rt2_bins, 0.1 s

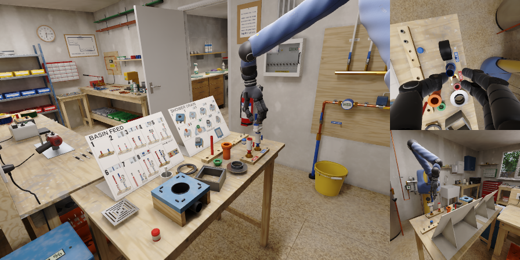R 205 -899 213, -15 5 -99, -42 90 11, 28, tips 0 -26 176, 15 24 178, -15 24 178. Base. Camera 639 89 560, -10 -93 -35, -99 14 -7

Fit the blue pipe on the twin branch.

0 127 125 129 128 128 128 208 128 128 128 128 128 128 128 128 128 128 128 128
